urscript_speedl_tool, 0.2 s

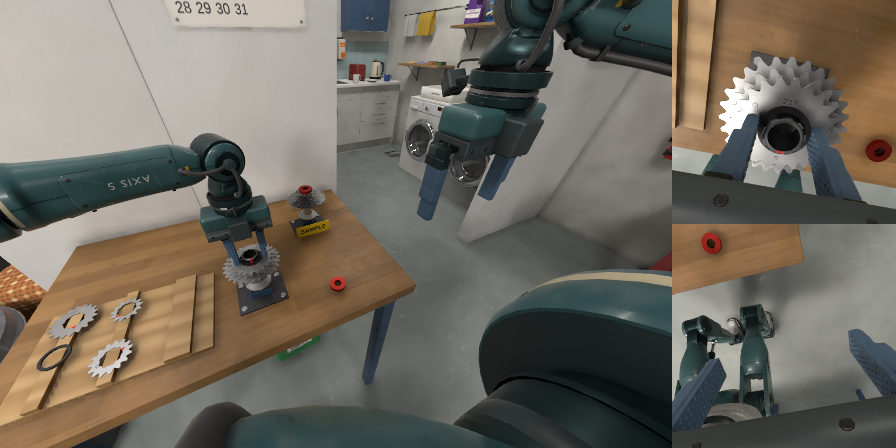R 174 168 271, 0 100 0, 91 0 42, 110. L -179 338 327, 0 100 0, 91 0 42, 44. Base. Camera 467, 0 62 79, 100 0 0

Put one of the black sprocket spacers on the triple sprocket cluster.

speedl(in_tool([0.000, 0.000, 0.000, 0.00, 0.00, 0.00]), a=5) # right
rq_move(0) # right
speedl(in_tool([0.000, -0.002, 0.001, 0.00, 0.00, 0.00]), a=5) # left
rq_move(64) # left
set_base([0.000, 0.000, 0.00])
